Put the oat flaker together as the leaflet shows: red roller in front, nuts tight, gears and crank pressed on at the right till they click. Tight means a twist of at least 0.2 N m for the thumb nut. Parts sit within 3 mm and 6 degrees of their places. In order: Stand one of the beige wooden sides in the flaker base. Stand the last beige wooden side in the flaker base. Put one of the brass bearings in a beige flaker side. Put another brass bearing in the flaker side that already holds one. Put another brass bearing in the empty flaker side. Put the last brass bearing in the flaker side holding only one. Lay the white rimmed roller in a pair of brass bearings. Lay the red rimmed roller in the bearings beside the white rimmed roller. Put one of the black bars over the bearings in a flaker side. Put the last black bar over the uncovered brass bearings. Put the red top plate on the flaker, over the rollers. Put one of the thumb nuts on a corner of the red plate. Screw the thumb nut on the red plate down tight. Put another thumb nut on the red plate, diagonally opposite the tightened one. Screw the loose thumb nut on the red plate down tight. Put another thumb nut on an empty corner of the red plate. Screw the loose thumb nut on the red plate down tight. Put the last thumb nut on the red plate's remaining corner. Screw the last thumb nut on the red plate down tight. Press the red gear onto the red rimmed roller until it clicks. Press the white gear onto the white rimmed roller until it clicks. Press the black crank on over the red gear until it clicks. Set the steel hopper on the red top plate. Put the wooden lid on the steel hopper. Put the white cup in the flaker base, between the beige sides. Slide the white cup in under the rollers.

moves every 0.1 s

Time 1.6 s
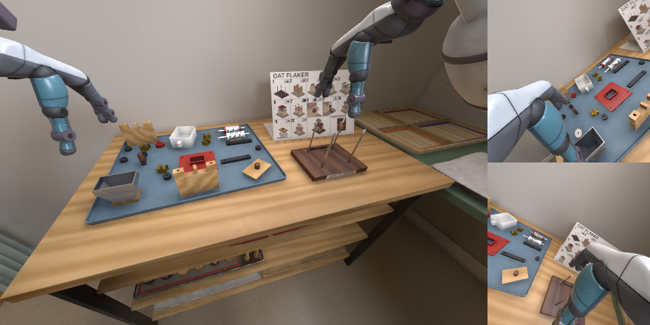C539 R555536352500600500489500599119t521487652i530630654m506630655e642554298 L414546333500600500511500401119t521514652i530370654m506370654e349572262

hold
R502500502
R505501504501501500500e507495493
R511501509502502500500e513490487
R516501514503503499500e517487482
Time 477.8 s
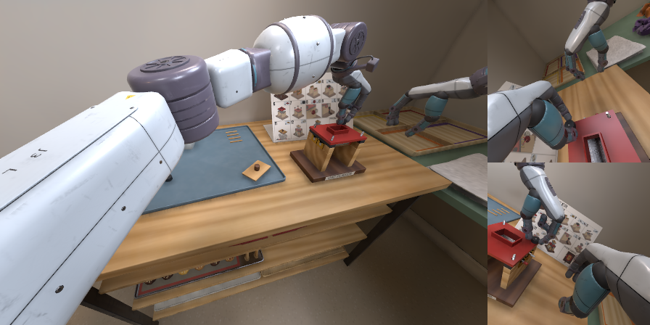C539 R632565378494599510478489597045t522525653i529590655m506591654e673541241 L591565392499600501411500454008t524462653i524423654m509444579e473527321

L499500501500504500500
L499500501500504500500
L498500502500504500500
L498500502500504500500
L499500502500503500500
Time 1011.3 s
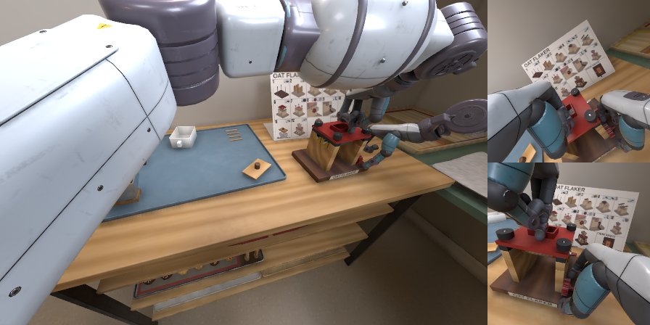C539 R604592370458591494478497598031t521522653i521594654m509554593e673545241 L584564368501600501523500403000t530445600i526441653m508446593e477508316

hold
hold
hold
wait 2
R499500500
R499500500500499500500
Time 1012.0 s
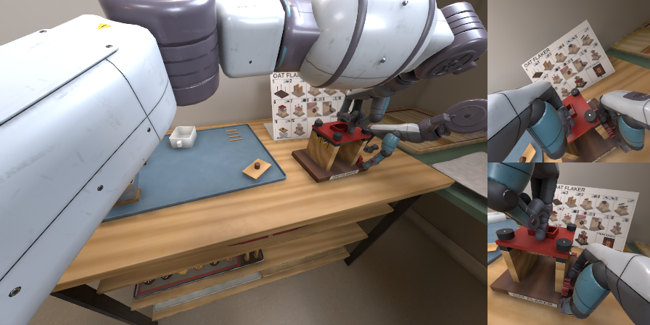C539 R604592370458591494478497598031t521522653i521594654m509554593e673545241 L584564369501600501523501403000t530446600i526440654m508446593e477508316

R499499500
R499499500500498500500
R498499500
R499499500500498500500
hold
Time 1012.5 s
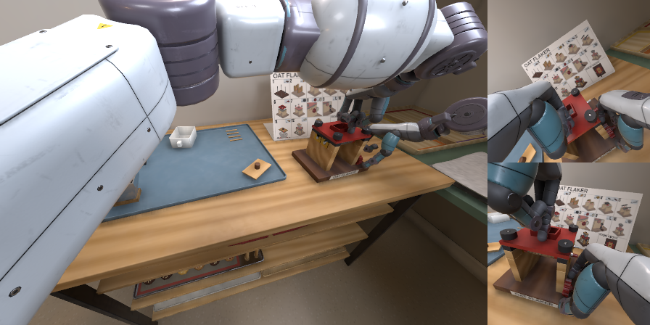C539 R604592370459591492475497597031t521522653i521594654m509554593e673545242 L584564369501600501523500403000t530446600i526441653m508446593e477508316

hold
hold
hold
hold
hold
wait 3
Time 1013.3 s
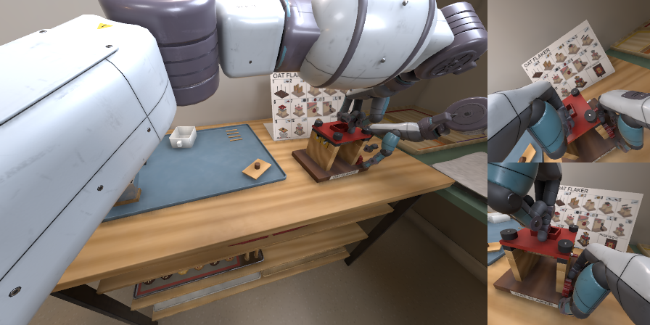C539 R604592370458591492475497597031t521522653i521594654m508554593e673545242 L584564369501600501523500403000t530445600i526442653m508446593e477508316

Rt500501500
hold
Rt500505500i500497500m500500499
Rt500502500i500499500m500500501
Ri500499500m500500501
Rt501504500i501495500m500500499
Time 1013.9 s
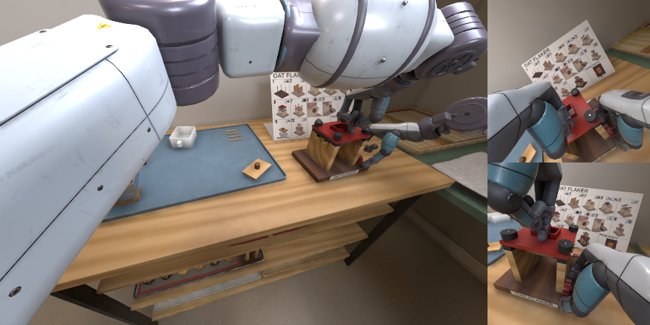C539 R604592370458591492475497597028t521525653i522592654m509554593e673545242 L584564368501600501523500403000t530445600i526441653m508446593e477508316

Rt501500500i500499500m500500499
Rt500504500i500496500m500500498
Rt499500500i500499500m500500501
Rt500499500i499500500
Rt500503500i500497500m499500500
Rt500501500i500499500m500500501
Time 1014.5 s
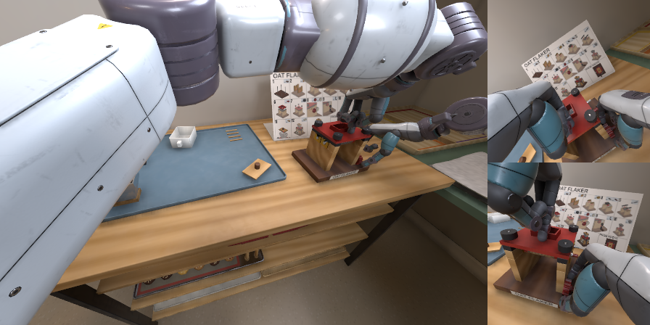C539 R604592370458591492475497597024t521527653i522589655m508554593e673545242 L584564368501600501523500403000t530446600i526441654m508446593e477508316

hold
Rt500505499i500496499m500500499
Rt500501500i500499500m500501500
Rt500504500i500497500m500500498
Rt500499501i500501501m500500501
Rt500503500i500497500
Rt500504500i501496500
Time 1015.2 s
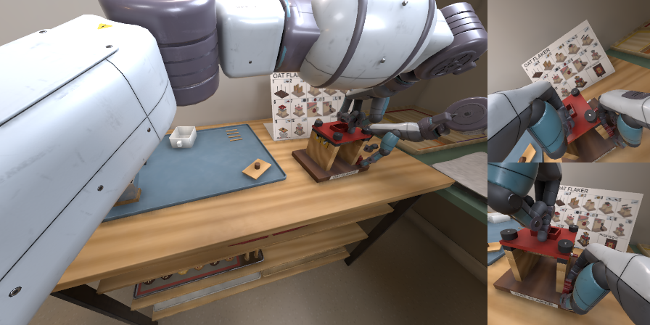C539 R604592370458591492475497597018t521531653i523586655m509554593e673545242 L584564369501600501523500403000t530445600i526441653m508446593e477508316

Rt500505500i501495500
Rt500501500i500499500
Rt500504499i500496499m500500498
Rt501509498i501491498m500499496
Rt500511498i501490498
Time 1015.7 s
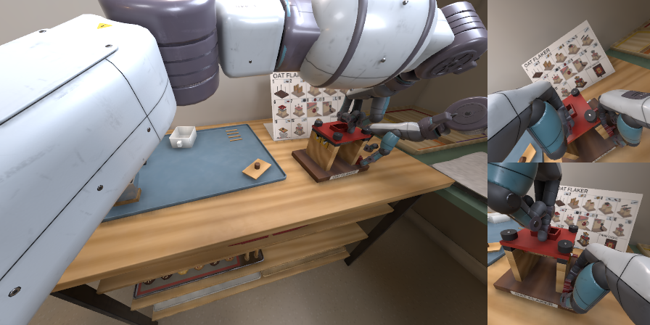C539 R604592370458591492475497597014t521534653i523583655m509554591e673545242 L584564368501600501523500403000t530446600i526440654m508446593e477508316

Rt501510498m500500496
Rm500500496
Rt501508498m499500496
R499503501t500509498m500500496
Rt500511498i500491498
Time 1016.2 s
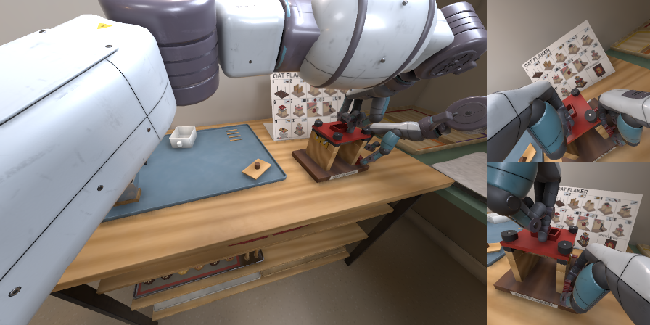C539 R604591370458591493475496597015t522533653i524582655m509555586e673545242 L584564369501600501523501403000t529446600i525438654m508446593e477508316

Rm499500496
hold
Rm499500496
Ri501490497m499500496
hold
Rt500513497m499500497
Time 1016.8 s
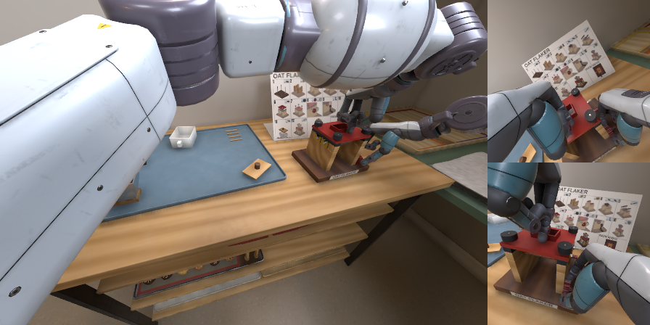C539 R604591370458591493475497597017t522532654i524581655m509557582e673545242 L584564369501600501523501403000t529446600i525438654m508446593e477508316

hold
hold
hold
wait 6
Rm500499498
hold
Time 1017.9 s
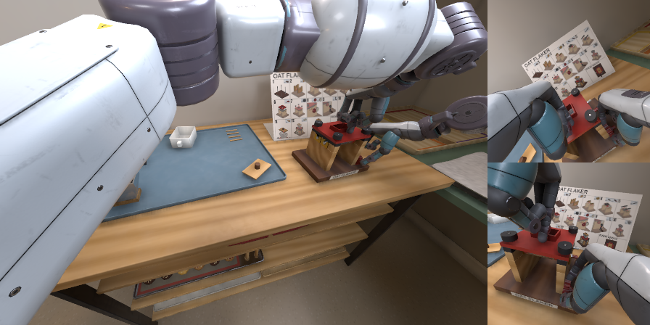C539 R604591370458591493475497597017t522533654i524582655m509558581e673545242 L584564369501600501523501403000t529446600i525438654m508446593e477508316

R500504500
R500503500m500499499
Rm500499499
R501502501
hold
R501501501
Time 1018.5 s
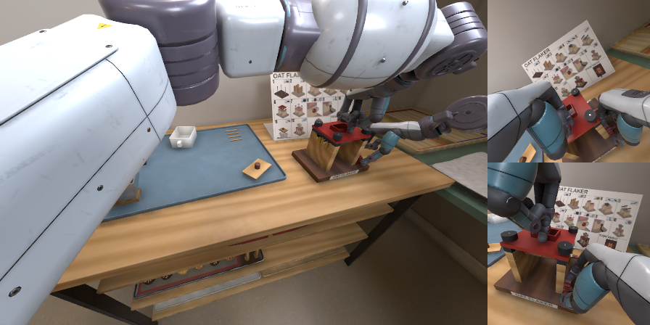C539 R604591370458591492475497597016t522533653i523582655m509556579e673545242 L584564369501600501523501403000t530446600i525438654m508446593e477508316

R501500501
hold
Rt500509498i500493498
hold
Rt501506499i501494499
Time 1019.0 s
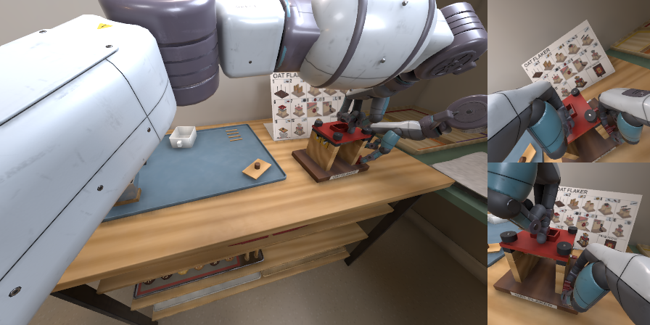C539 R604591370458591492475497597008t522538652i524578654m509556579e673545242 L584564369501600501523500403000t530446600i526441653m508446593e477508316

hold
hold
Rt500507498
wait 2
Rt500504499i500496499
Rt500501500i500499500
Rt500499500i500501500
hold
Rt500499500i500501500
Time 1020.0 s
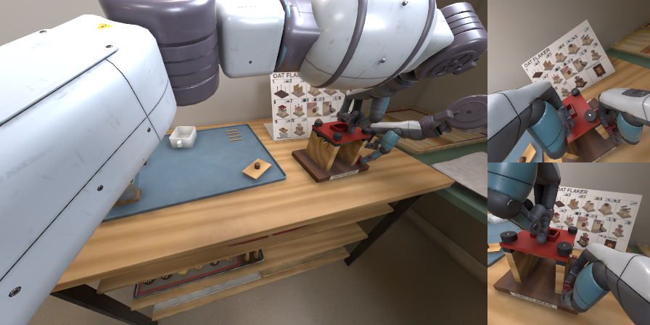C539 R604591370458591492475497597010t522537653i524579654m509556579e673545242 L584564369501600501523500403000t530445600i526441653m508446593e477508316

Rt500499500i500501500
Rt500496500i499504500
Rt500490500i499510500m500499506
Rt500490500i499509500m500500507
Rt500494500i499505500m500500507
Rm499500507
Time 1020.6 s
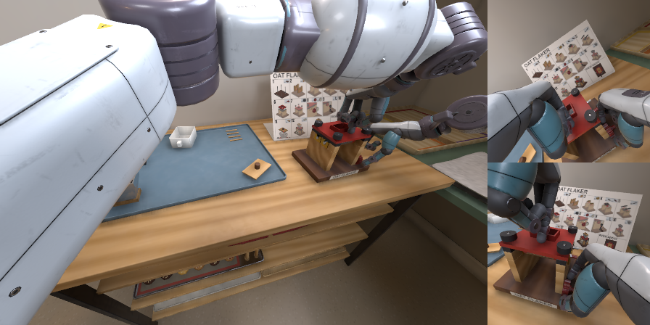C539 R604591370458591492475497597025t522527653i523589654m509556585e673545242 L584564369501600501523500403000t530445600i526441653m508446593e477508316

Rm499499506
Rm500500503
R500501500m500500502
R500502500m500500502
R500503500
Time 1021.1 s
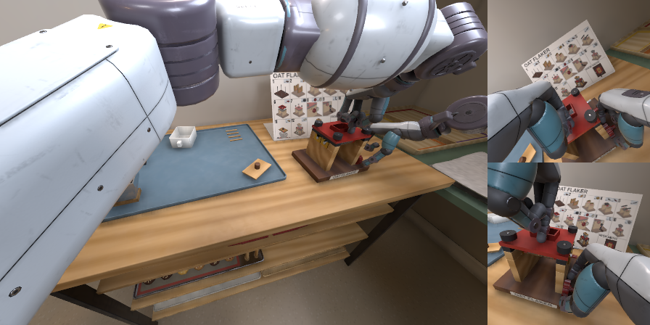C539 R604591370458591492475497597025t522527653i522589654m508555591e672545242 L584564369501600501523500403000t530445600i526441653m508446593e477508316

R500503500m500500502
R500503499
R500502499
hold
R500501500
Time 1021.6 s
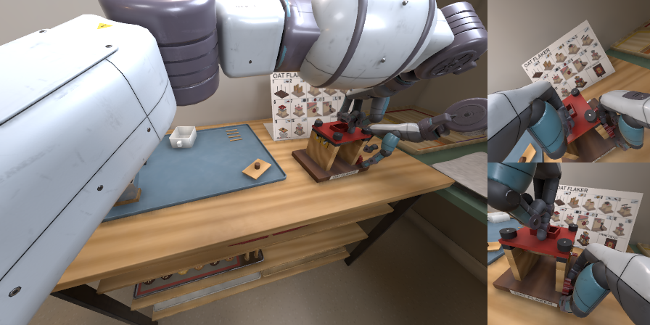C539 R604592370458591492475497597025t522527653i522589654m509555593e673545242 L584564369501600501523500403000t530445600i526441653m508446593e477508316

hold
hold
hold
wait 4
R499499500
hold
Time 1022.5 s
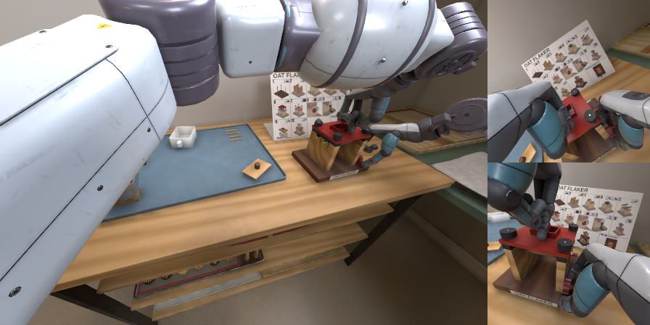C539 R604592370458591492475497597025t522527653i522589654m509555593e673545242 L584564368501600501523500403000t530445600i526441653m508446593e477508316

hold
R499500500
Rt500504501i500497501
hold
Rt500504500i501496500
Rt500503499i501496499
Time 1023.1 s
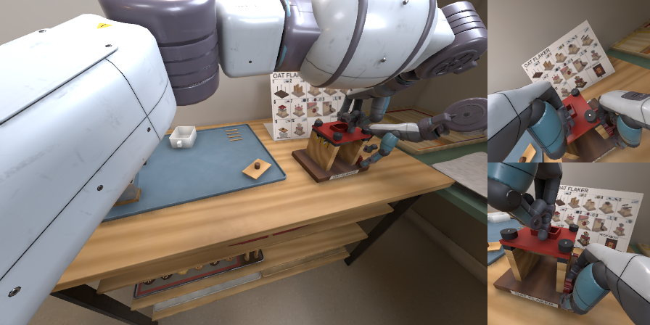C539 R604592370458591492475497597019t522531653i523586655m509555593e673545242 L584564368501600501523501403000t530446600i526440654m508446593e477508316

Rt500506499i501492499m500500497
Rt500508498i501491498m500499496
Rt500504499i500495499
Ri499497499m500500496
Rt500502500m500500496
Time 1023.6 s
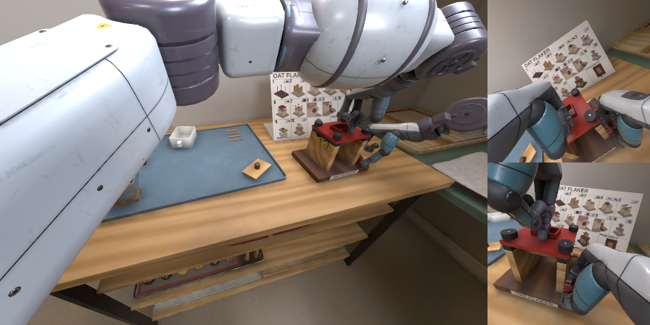C539 R604592370458591492475497597016t522532652i524583654m509554588e673545242 L584564369501600501523501403000t529446600i526440654m508446593e477508316

Rt500503500m500500496
Ri500497500m499500497
Rt500503500
Rt500504499m500500498
Rm500500499
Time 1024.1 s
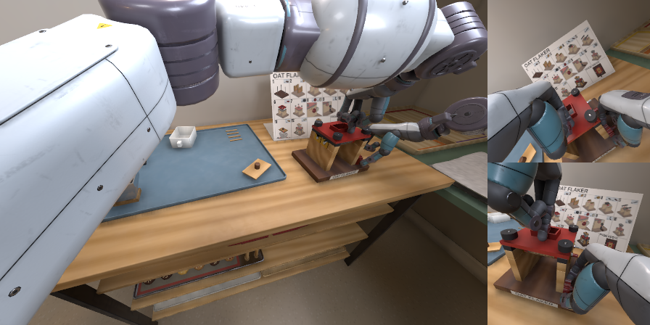C539 R604592370458591492475497597015t522533653i523583655m509555584e673545242 L584564369501600501523501403000t530446600i526440654m508446593e477508316

Ri500496499
Ri500497499m500500501
Rt500502500m499500502
R500501500t499502500i499500499m499499503
R501501501t500504500i500497499
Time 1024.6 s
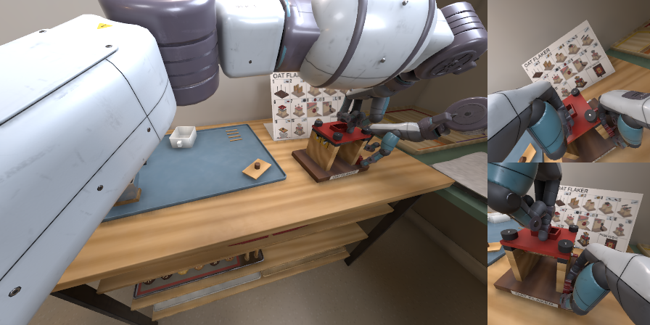C539 R604592370458591492475497597018t522531653i524584655m509554587e673545242 L584564369501600501523501403000t529446600i525438654m508446593e477508316

R501501501t500505499i500496499m499500500
R502500501t500508499i500494499m500500497
Rt500509499i500492499m500500496
R502499501t500508499i500493499m500500496
R501498501t500502500i500497500m500501497
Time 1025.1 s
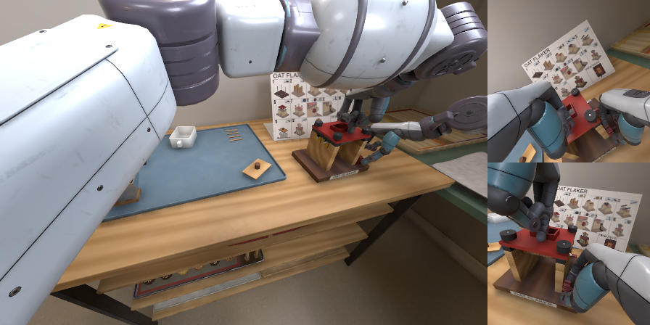C539 R605591370458591492475497597011t522536653i524580654m509555583e673545242 L584564369501600501523500403000t530446600i526441653m508446593e477508316

R501499501t500501500i500499500m500500499
Ri500498500m500500501
Rm500500502
Rt499501500m500500503
Rt499498500i499502500m500500503
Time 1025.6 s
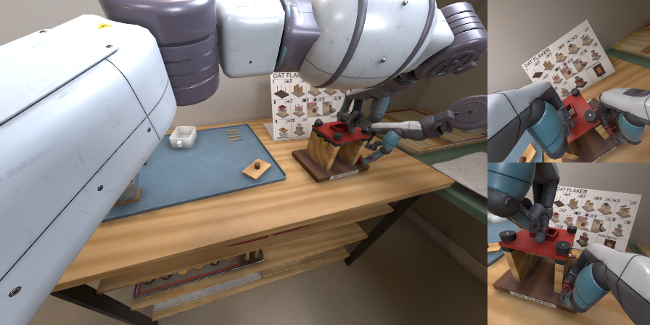C539 R605591370458591492475497597011t522536653i523579655m509555585e673545242 L584564369501600501523500403000t530445600i526442653m508446593e477508316

Rt499501500i500499500m500499503
Ri500499500m500500503
Rt500501500i500499500m500500503
hold
Rm500500502
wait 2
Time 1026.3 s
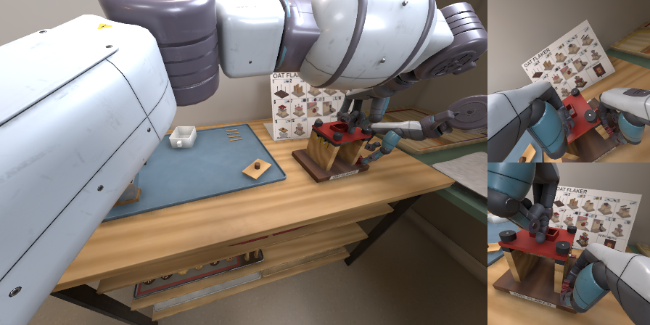C539 R605591370458591492475497597012t522535653i523580655m509554589e673545242 L584564369501600501523500403000t530445600i526442653m508446593e477508316

hold
Rt500499500i500501500m500500499
hold
Rt500499500i500501500
Rt500498500i500502500
Rt500497500i499503500
Rt500493500i499507500m500500501
Rm500500502
Rt500496500m500500503
